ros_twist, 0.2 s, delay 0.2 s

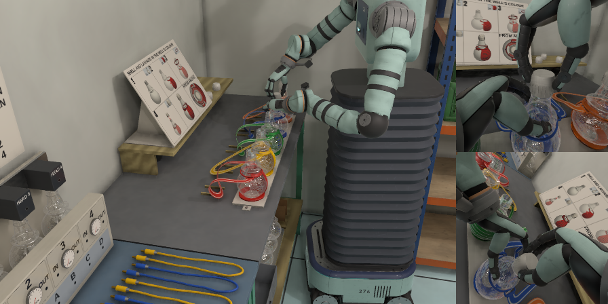R 371 17 977, 0 0 -100, 88 47 0, 27, tips 11 19 104, 20 57 105, 5 60 105. L 374 21 918, -1 -77 -64, -99 8 -9, 44, tips 14 -10 105, 20 -63 105, 6 -71 105. Base. Camera 397 1649 1596, 9 -88 -47, -100 -8 -5

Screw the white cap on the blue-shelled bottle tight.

right_twist: {linear: {x: 0.000, y: 0.006, z: -0.001}, angular: {x: 0.03, y: -0.03, z: -0.19}}
right_gripper: {position: 0.013}
right_thumb: {thumb_x: 0.007, thumb_y: -0.004, thumb_z: 0.000}
right_index: {index_x: 0.000, index_y: 0.000, index_z: 0.000}
right_middle: {middle_x: 0.000, middle_y: 0.000, middle_z: 0.000}
left_twist: {linear: {x: 0.000, y: 0.003, z: -0.001}, angular: {x: 0.00, y: 0.00, z: 0.00}}
left_gripper: {position: 0.029}
left_thumb: {thumb_x: 0.001, thumb_y: -0.005, thumb_z: 0.000}
left_index: {index_x: 0.000, index_y: 0.006, index_z: 0.000}
left_middle: {middle_x: 0.000, middle_y: 0.000, middle_z: 0.000}
cmd_vel: {linear: {x: 0.000, y: 0.000}, angular: {z: 0.00}}
